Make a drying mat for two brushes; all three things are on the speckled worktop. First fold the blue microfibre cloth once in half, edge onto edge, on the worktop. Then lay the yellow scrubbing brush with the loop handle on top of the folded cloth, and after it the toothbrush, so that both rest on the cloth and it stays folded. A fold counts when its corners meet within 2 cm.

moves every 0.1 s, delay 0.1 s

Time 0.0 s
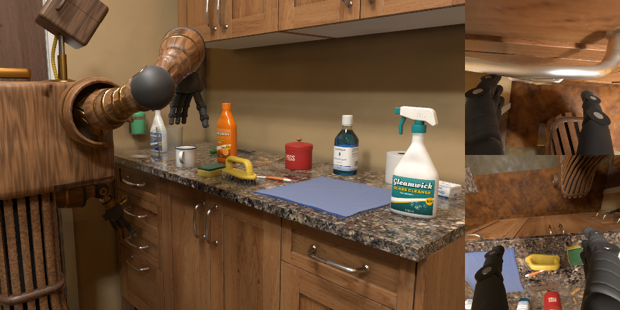C509 R469524554500600500436500577126t500425645i523574647m500574647r477574647e456499477 L381657683537588531564500423126t500576645i523426647m500426647r477426647e294596610

hold
Ri500503499r500503499
Ri500511495r500511495
Ri500517491r500517491 L500500500
Ri500521487r500521487
Ri500517489r500517489
Ri500511492r500511492
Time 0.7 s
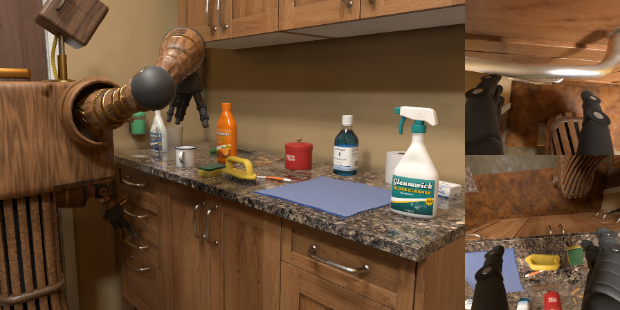C509 R469524555500600500436500577126t500424645i523595635m500574647r477595635e456499477 L381657683537588531564500423126t500576645i523426647m500426647r477426647e294596610

Ri500507494r500507494
Ri500504496r500504496
Rt500501500m500499500
R505501497497498501500t500509500m500491500
R514504492493494502500t500512500m500488500
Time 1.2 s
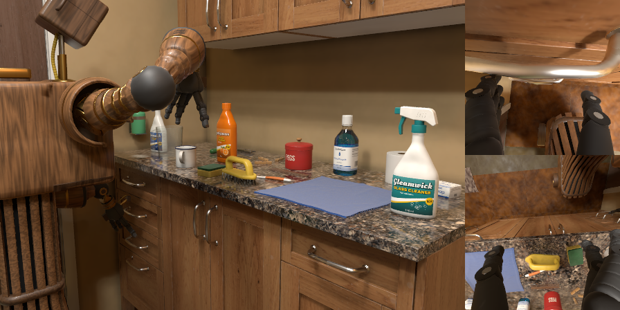C509 R470524554499600498435501576126t500427645i523602629m500571647r477602629e455496476 L381657683537588531564500423126t500576645i523426647m500426647r477426647e294596610

R523507487490490504500t500511500m500489500
R532511483489486506500t500509499m500490499
R538513479488484509500t500507499m500489499
R541513478489484512500t500506500m500489500
R541513477491483512500t500507500m500488500
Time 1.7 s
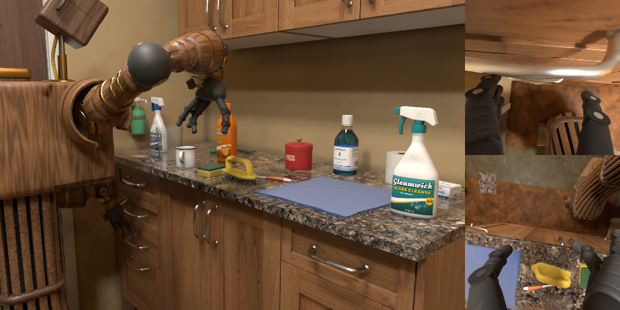C509 R487530544487596477417503556094t500441645i523602629m500552646r477602629e455483482 L381657683537588531564500423126t500576645i523426647m500426647r477426647e294596610

R542514476494483510500t500507500m500487500
R543514475498483508500t500508500m500488500
R543514474501482506500t500509500m500488500
R543514473503482505500t500509500m500488500
R543514474506483505500t500509500m500489500
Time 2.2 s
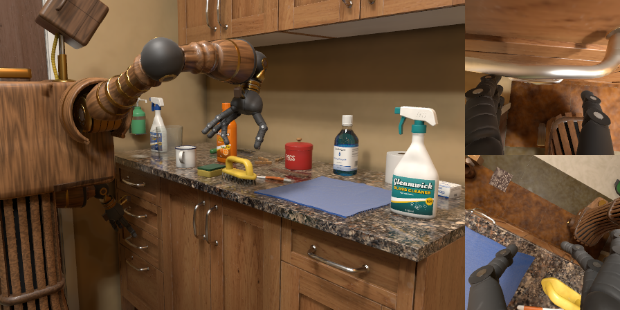C509 R510538529481593469404489526066t500451645i523602629m500535647r477602629e461484487 L381657682537588531564500423126t500576645i523426647m500426647r477426647e294596610

R542514475507482502500t500509500m500495500
R542514474507481498500t500509500m500496500
R542514474507481496500t500511500
R543514474507481495500t500511500
R543513475506481494500t500501500m500498500
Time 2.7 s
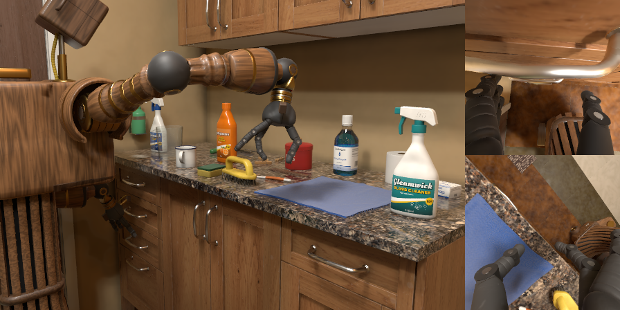C509 R534546515492597477401489490046t500464645i523602629m500528647r477602629e464492486 L381657682537588531564500423126t500576645i523426647m500426647r477426647e294596610

R542513475505481494500t500506498i500499501m500488497r500499501
R542514475504481493500t500505500i500501500m500499500r500501500
R543514474504481493500t500505500
R540513476503482494500t500502500m500502501
R535511480501484496500t500502500i500499501m500503501r500499501
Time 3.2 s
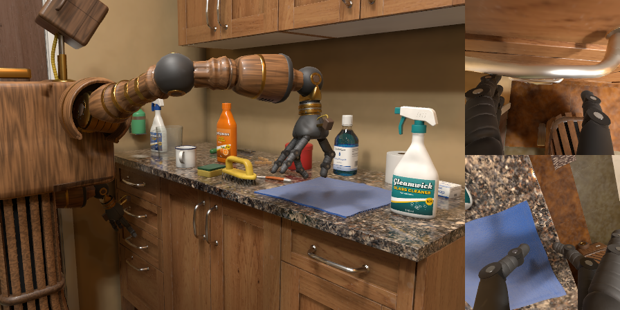C509 R557554501508598484411500455038t500469645i523604628m500525646r477604628e468490491 L381657682537588531564500423126t500576645i523426647m500426647r477426647e294596610

R532510482499486498500t500502500m500502500
R529508484498488499500
R526507486498490499500
R517505492499493499500
hold
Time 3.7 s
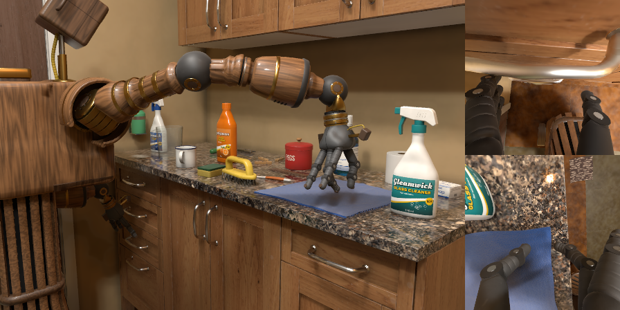C509 R571559493512598484422499438038t500471645i523603629m500527646r477603629e479490507 L381657683537588531564500423126t500576645i523426647m500426647r477426647e294596610

R501499500
hold
R500499500
R500500500
R501509499
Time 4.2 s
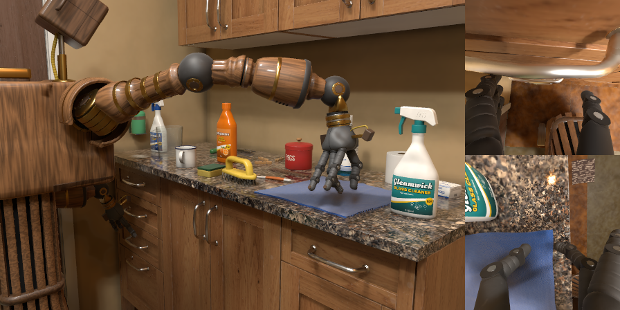C509 R571559493513598484422500437038t500471645i523603629m500527646r477603629e479490507 L381657683537588531564500423126t500576645i523426647m500426647r477426647e294596610

R503519499499500499500
R505527498498500498500
R506530498
R505526497499500499500
R503518497
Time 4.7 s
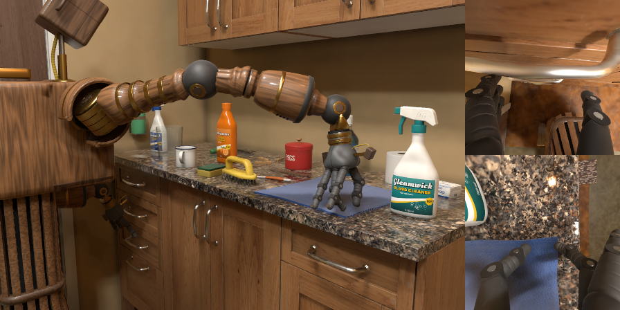C509 R574572492514597482422500437038t500471645i523603629m500527646r477603629e482495510 L381657683537588531564500423126t500576645i523426647m500426647r477426647e294596610

R501509498
hold
hold
Rm500501501
Rt500502501m500499501
R501505499t500504500m500496500
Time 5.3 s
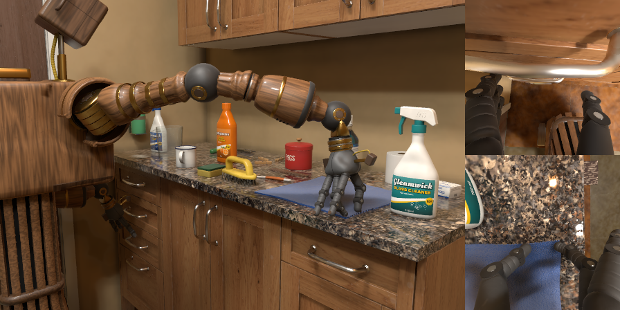C509 R574573492515597481422500437037t500472645i523603629m500527646r477603629e482496511 L380657683537588531564500423126t500576645i523426647m500426647r477426647e294596610

R502505500t500505500
R502505501t500505500m500495500
R502505501t500505500
R503505501t500504500m500496500
R503504501t500504500m500496500
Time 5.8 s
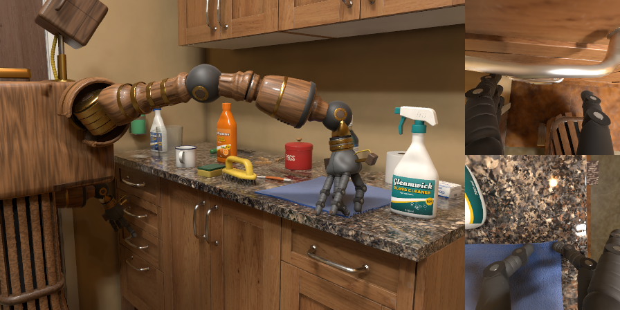C509 R575573493516597482422501437028t500477645i523603629m500523646r477603629e484497513 L380657683537588531564500423126t500576645i523426647m500426647r477426647e294596610

R503504501t500504501
R502504501t500504501m500496501
R502504501t500503501
R503505501t500504500m500496500
R503505502t500504500m500495500
